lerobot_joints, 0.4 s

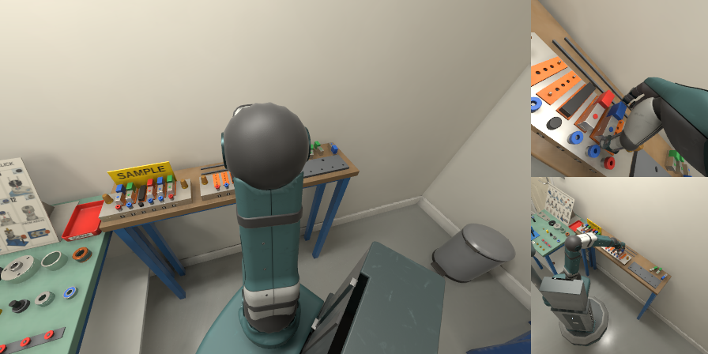R joints 45 5 123 14 -11, 407 -339 69, -6 -10 -99, 80 -60 1, 43, tips 14 8 124, 15 86 125, 7 45 63. Torso joints 544. Base. Head -53 44. Camera -11 107 600, 43 -57 -69, -80 -60 0
{"j1.pos": 45.4, "j2.pos": 4.8, "j3.pos": 122.8, "j4.pos": 14.2, "j5.pos": -10.9, "grip.pos": 45, "thumb_x.pos": 14.3, "thumb_y.pos": 7.6, "thumb_z.pos": 124.3, "index_x.pos": 14.9, "index_y.pos": 86.3, "index_z.pos": 125.3, "middle_x.pos": 6.5, "middle_y.pos": 44.8, "middle_z.pos": 62.9, "t1.pos": 543.8, "forward.pos": 0.0, "left.pos": 0.0, "turn_left.pos": 0.0, "pan.pos": -52.9, "tilt.pos": 44.0}

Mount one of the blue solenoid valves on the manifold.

{"j1.pos": 45.4, "j2.pos": 6.0, "j3.pos": 123.3, "j4.pos": 12.5, "j5.pos": -10.9, "grip.pos": 29, "thumb_x.pos": 16.9, "thumb_y.pos": 48.7, "thumb_z.pos": 115.3, "index_x.pos": 19.0, "index_y.pos": 45.8, "index_z.pos": 116.3, "middle_x.pos": 6.5, "middle_y.pos": 44.9, "middle_z.pos": 62.9, "t1.pos": 543.7, "forward.pos": 0.0, "left.pos": 0.0, "turn_left.pos": 0.0, "pan.pos": -52.9, "tilt.pos": 44.0}
